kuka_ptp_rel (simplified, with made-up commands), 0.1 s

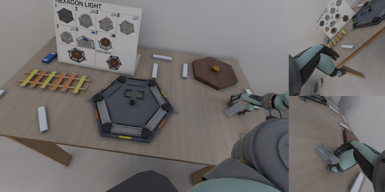R joints 94 143 -136 109 156 -22 -68, 218 -583 14, 5 0 -100, 100 3 5, 41, tips 12 12 105, 18 66 106, 3 67 105. L joints 14 60 23 138 115 -113 50, 371 299 171, 4 -2 -100, -87 50 -5, 41, tips 12 -12 104, 18 -66 106, 4 -66 105. Torso joints 228. Base. Head -28 45. Camera 136 -39 495, 52 -33 -79, -46 -88 7

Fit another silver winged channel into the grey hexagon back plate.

R: GRIP(38.4)
R: SET_thumb({thumb_x 0.0, thumb_y 2.3, thumb_z 0.0})
R: SET_index({index_x 0.0, index_y -4.2, index_z 0.0})
R: SET_middle({middle_x 0.0, middle_y -3.1, middle_z 0.0})
L: GRIP(41.9)
